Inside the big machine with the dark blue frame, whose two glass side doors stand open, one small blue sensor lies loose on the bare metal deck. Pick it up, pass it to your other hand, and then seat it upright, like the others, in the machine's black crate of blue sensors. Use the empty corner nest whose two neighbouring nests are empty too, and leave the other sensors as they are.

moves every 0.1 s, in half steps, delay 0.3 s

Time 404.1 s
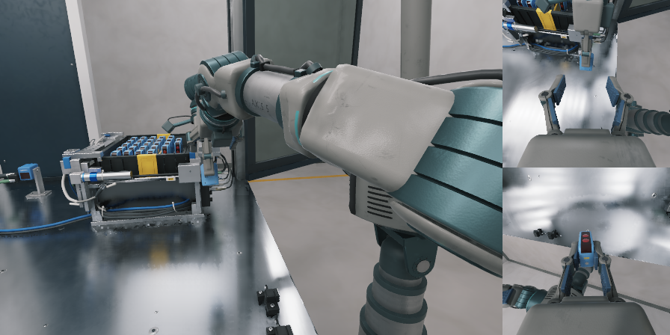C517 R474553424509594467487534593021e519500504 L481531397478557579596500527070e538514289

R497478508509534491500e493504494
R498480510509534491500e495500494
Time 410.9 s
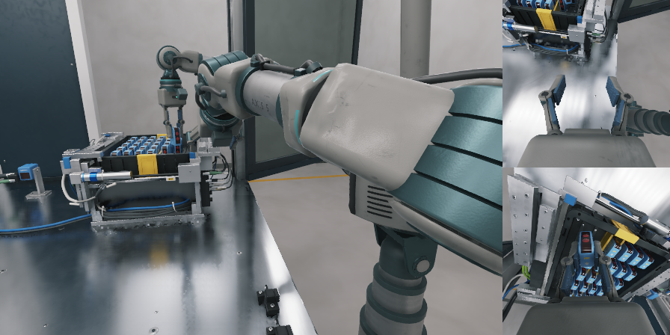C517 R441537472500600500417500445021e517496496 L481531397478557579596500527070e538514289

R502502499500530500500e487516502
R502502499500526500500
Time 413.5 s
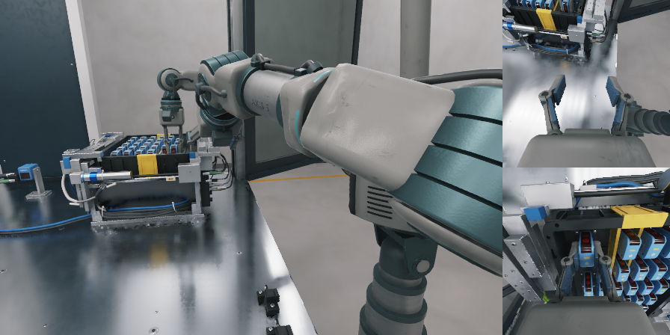C517 R439552475498600499401498485021e515503503 L481531397478557579596500527070e538514289

R503506496
R503502496
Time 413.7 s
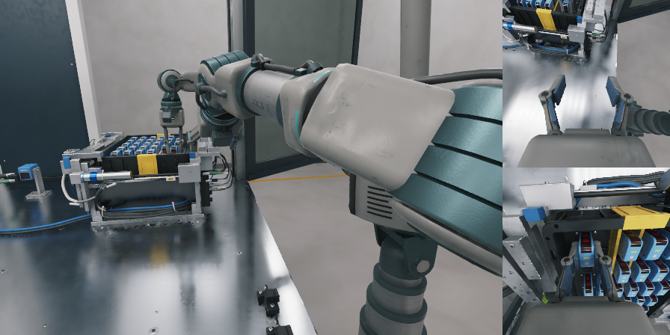C517 R439553475498600499401498485021e515503503 L481531397478557579596500527070e538514289

R502502499
hold
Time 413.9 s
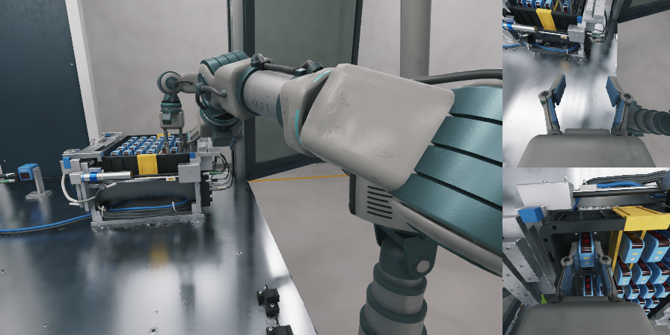C517 R438554475498600499401498485021e515504503 L481531397478557579596500527070e538514289

R502500499
L502498499
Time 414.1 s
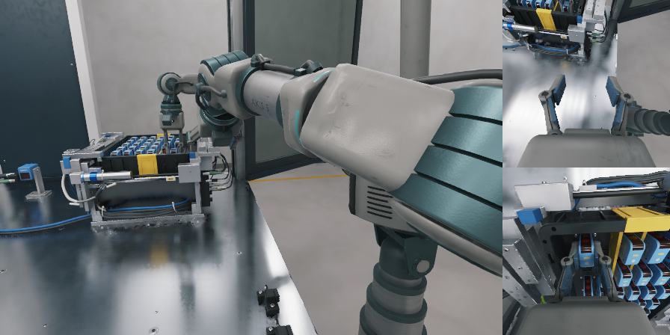C517 R438555474498600499401498485021e515504503 L481531397478557579596500527070e538514289

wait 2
R502502499
R502504499
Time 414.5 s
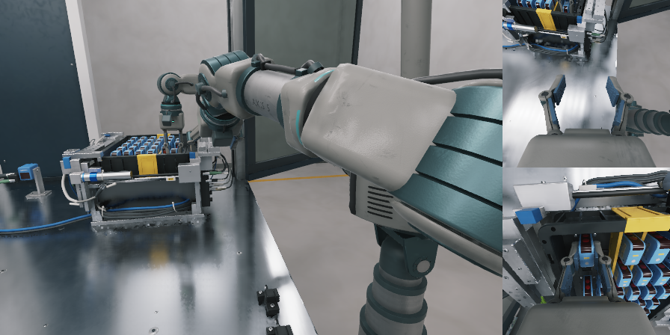C517 R438555474498600500401498485021e515504503 L481531397478557579596500527070e538514289

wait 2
R502502499500500500515
R502500499
hold
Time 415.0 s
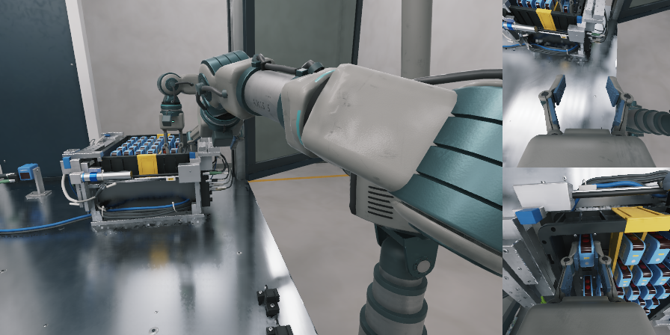C517 R438555474498600500401498485021e515504503 L481531397478557579596500527070e538514289

hold
hold
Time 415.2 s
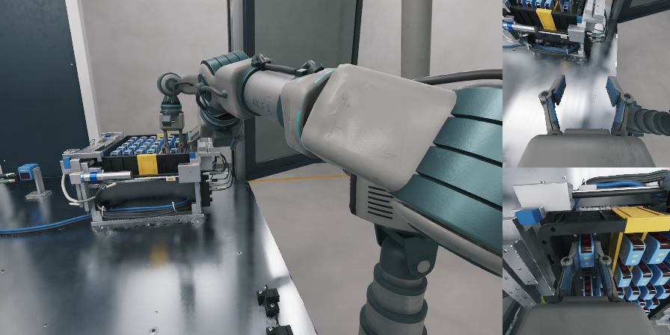C517 R438555474498600500401498485025e515504503 L481531397478557579596500527070e538514289

hold
hold
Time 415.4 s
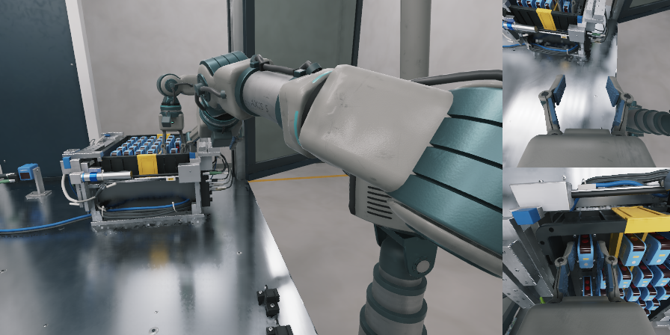C517 R438556475498600500401498485036e515504503 L481531397478557579596500527070e538514289

R502484499
R502470499
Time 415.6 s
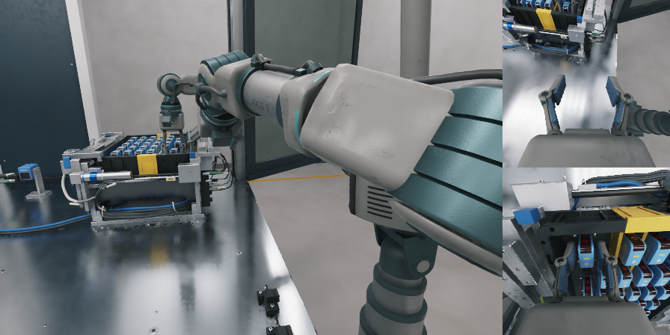C517 R438555475498600500401498485036e515504503 L481531397478557579596500527070e538514289

R504456498
R504446498500500500500
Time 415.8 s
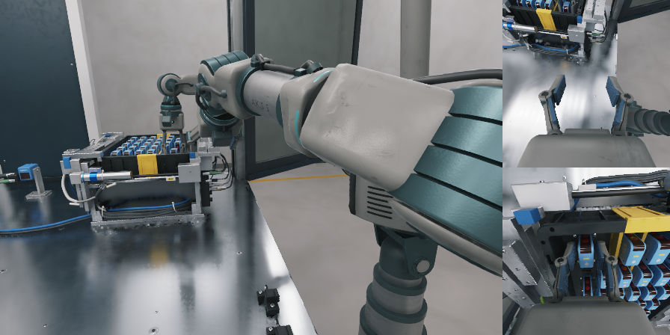C517 R438555475498600500401498485036e515504503 L481531397478557579596500527070e538514289

R504444498e493494481
R505448497
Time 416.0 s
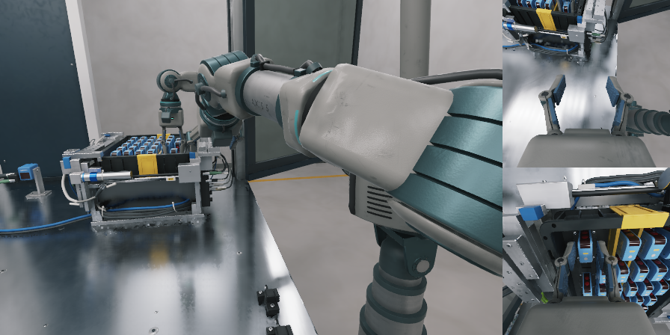C517 R438552475498600500401498485036e515503502 L481531397478557579596500527070e538514289

R508456498
R513460498
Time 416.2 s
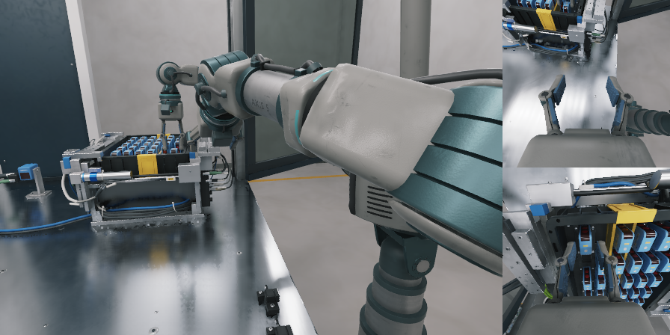C517 R438546475498600499401498485036e515501501 L481531397478557579596500527070e538514289

R518466500
R524470504
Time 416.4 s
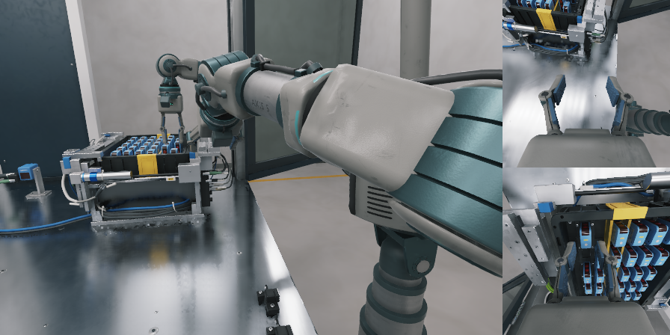C517 R438541475498600499401498485036e515501499 L481531397478557579596500527070e538514289

R531474505
R538478506
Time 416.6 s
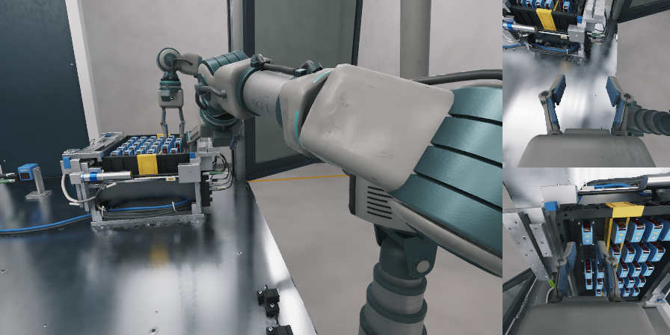C517 R440537475498600499401498485036e516499499 L481531397478557579596500527070e538514289

R550482507
R556486507
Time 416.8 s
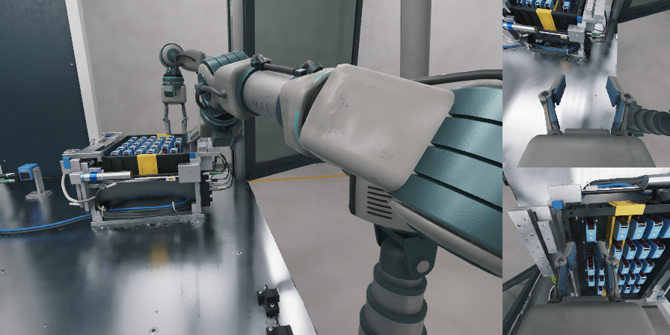C517 R442534475498600499401498485036e518498499 L481531397478557579596500527070e538514289

R553490504e524502533
R541494503
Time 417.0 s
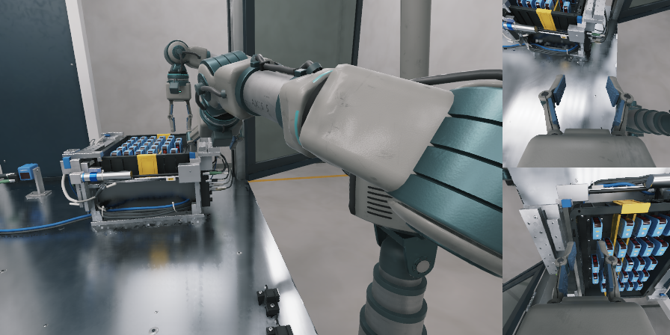C517 R446533476498600500401498485036e521496502 L481531397478557579596500527070e538514289

R522496500
hold
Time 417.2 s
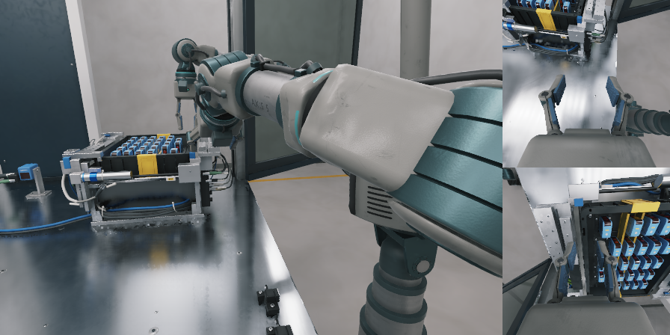C517 R452532477497600500401497485036e525495506 L481531397478557579596500527070e538514289

hold
hold
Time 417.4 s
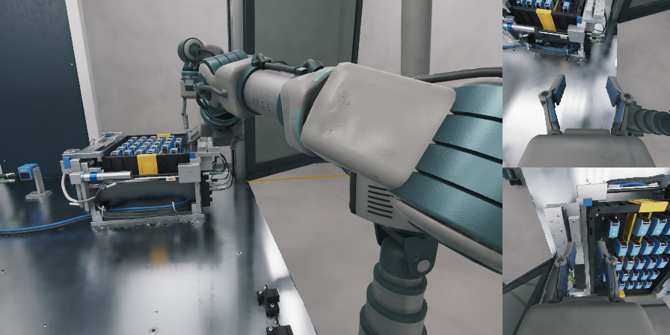C517 R456531478497600500401497485036e528496510 L481531397478557579596500527070e538514289

hold
hold
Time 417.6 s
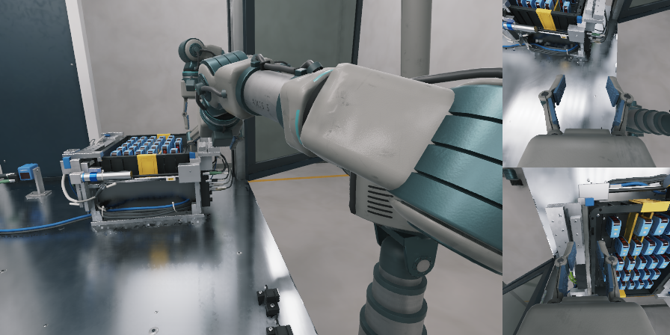C517 R456531478498600500401498485036e529496510 L481531397478557579596500527070e538514289

hold
hold
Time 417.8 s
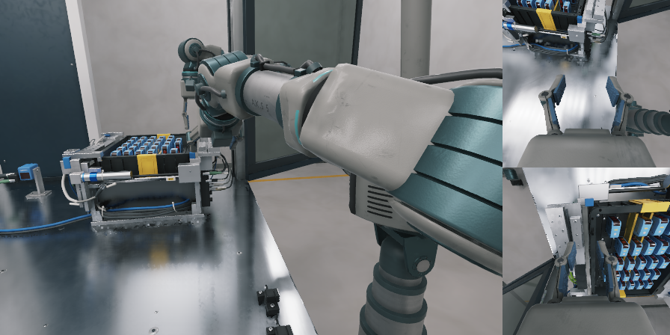C517 R456531477498600500401498485036e528496510 L481531397478557579596500527070e538514289

hold
hold
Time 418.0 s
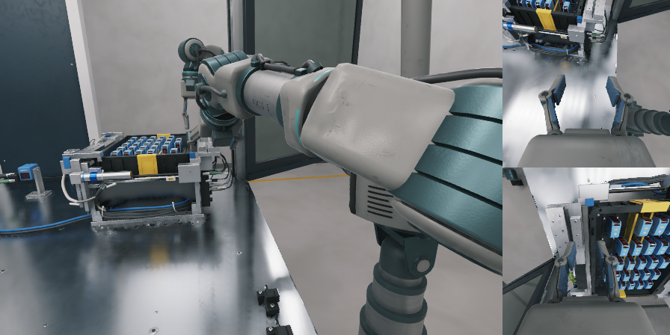C517 R456531477498600500401498485036e528496510 L481531397478557579596500527070e538514289

hold
hold
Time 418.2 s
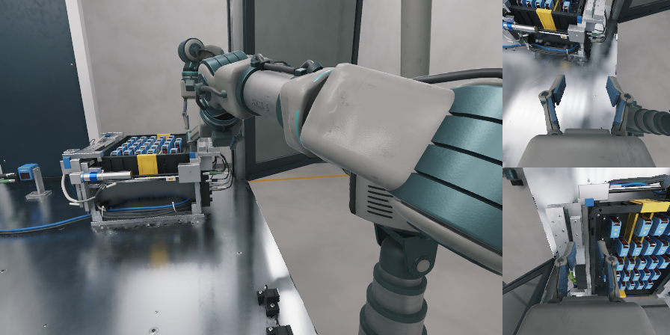C517 R456531477498600500401498485036e528496510 L481531397478557579596500527070e538514289

hold
hold
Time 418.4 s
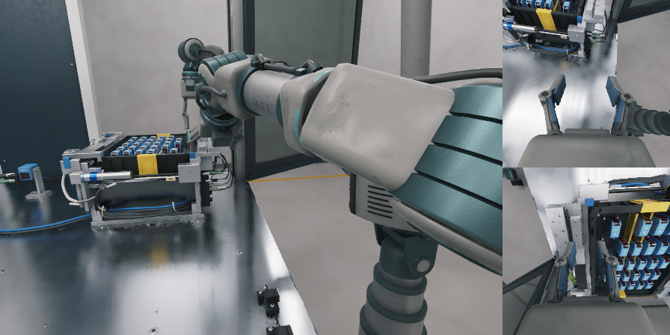C517 R456531477498600500401498485036e528496510 L481531397478557579596500527070e538514289

done
